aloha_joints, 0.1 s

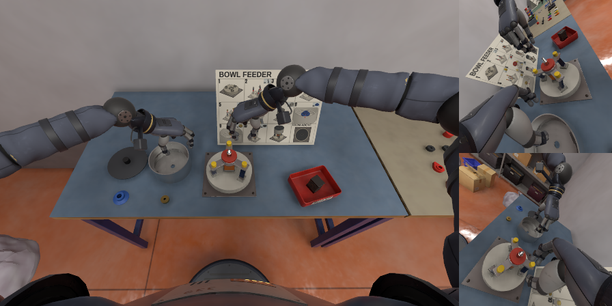R joints 89 34 -103 92 111 -45 -37, 526 -45 202, -1 0 -100, 11 99 0, 27, tips 15 26 124, 23 68 126, 7 68 125, -10 40 66, -21 39 60. L joints 66 54 -82 101 87 -46 -22, 517 173 146, 0 0 -100, -45 89 0, 61, tips 15 -8 124, 24 -85 125, 6 -84 125, -10 -41 66, -21 -39 60. Torso joints 799. Base. Head 0 55. Camera 122 1 680, 57 0 -82, 0 -100 0
[1.145, 0.950, -1.432, 1.764, 1.518, -0.803, -0.389, 0.64, 0.015, -0.008, 0.124, 0.024, -0.085, 0.125, 0.006, -0.084, 0.125, -0.010, -0.041, 0.066, -0.021, -0.039, 0.060, 1.551, 0.599, -1.795, 1.605, 1.932, -0.783, -0.645, 0.28, 0.015, 0.026, 0.124, 0.023, 0.068, 0.126, 0.007, 0.068, 0.125, -0.010, 0.040, 0.066, -0.021, 0.039, 0.060, 0.799, 0.000, 0.000, 0.000, -0.001, 0.959]

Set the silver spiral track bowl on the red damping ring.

[1.096, 0.978, -1.386, 1.621, 1.760, -0.879, -0.826, 0.64, 0.015, -0.008, 0.124, 0.024, -0.085, 0.125, 0.006, -0.085, 0.125, -0.010, -0.040, 0.066, -0.021, -0.039, 0.059, 1.527, 0.465, -1.789, 1.531, 1.910, -0.759, -0.604, 0.28, 0.015, 0.026, 0.124, 0.023, 0.068, 0.126, 0.006, 0.067, 0.125, -0.010, 0.040, 0.066, -0.021, 0.039, 0.059, 0.800, 0.000, 0.000, 0.000, -0.001, 0.958]
